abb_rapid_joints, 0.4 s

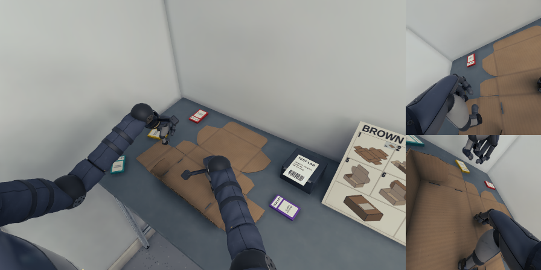R joints 40 6 -52 63 32 -49 2, 606 28 865, 3 1 -100, 78 63 3, 96, tips 16 -10 122, 21 106 124, 4 106 125, -13 107 122, -28 104 102. L joints 34 12 -15 76 8 -75 23, 656 230 950, -5 -4 -100, -98 -18 6, 14, tips 17 -26 106, 18 -67 108, 7 -44 74, -10 -40 65, -22 -39 59. Torso joints 835. Base. Camera 112 -276 1655, 61 39 -69, 47 -88 -9
T_ROB_R: MoveAbsJ [39.6,5.7,-51.5,62.5,31.6,-48.5,1.7], vmax, fine, tool0;
T_ROB_R: g_MoveTo 96.0;
T_ROB_R: Set_thumb [16.2,-10.1,122.0];
T_ROB_R: Set_index [21.1,105.7,124.2];
T_ROB_R: Set_middle [4.1,106.4,125.0];
T_ROB_R: Set_ring [-12.5,106.7,121.6];
T_ROB_R: Set_little [-28.2,104.4,102.2];
T_ROB_L: MoveAbsJ [33.9,12.4,-15.2,76.2,8.2,-74.8,23.1], vmax, fine, tool0;
T_ROB_L: g_MoveTo 13.8;
T_ROB_L: Set_thumb [17.2,-26.5,106.1];
T_ROB_L: Set_index [17.8,-66.9,107.5];
T_ROB_L: Set_middle [6.6,-43.6,73.8];
T_ROB_L: Set_ring [-9.7,-40.2,65.4];
T_ROB_L: Set_little [-21.7,-39.2,59.0];
Set_torso [835.4];
Set_base [0.0,0.0,0.0];

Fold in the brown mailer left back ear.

T_ROB_R: MoveAbsJ [39.2,5.0,-52.0,59.7,32.5,-47.3,0.4], vmax, fine, tool0;
T_ROB_R: g_MoveTo 85.9;
T_ROB_R: Set_thumb [18.4,-8.1,122.4];
T_ROB_R: Set_index [21.1,105.6,124.2];
T_ROB_R: Set_middle [6.9,100.6,127.0];
T_ROB_R: Set_ring [-12.6,106.7,121.6];
T_ROB_R: Set_little [-28.2,104.3,102.2];
T_ROB_L: MoveAbsJ [48.2,8.3,-21.4,39.7,4.5,-60.6,36.6], vmax, fine, tool0;
T_ROB_L: g_MoveTo 13.9;
T_ROB_L: Set_thumb [16.9,-26.6,106.0];
T_ROB_L: Set_index [16.8,-66.9,107.5];
T_ROB_L: Set_middle [6.7,-43.7,73.4];
T_ROB_L: Set_ring [-9.5,-40.0,65.0];
T_ROB_L: Set_little [-21.2,-39.5,58.8];
Set_torso [834.3];
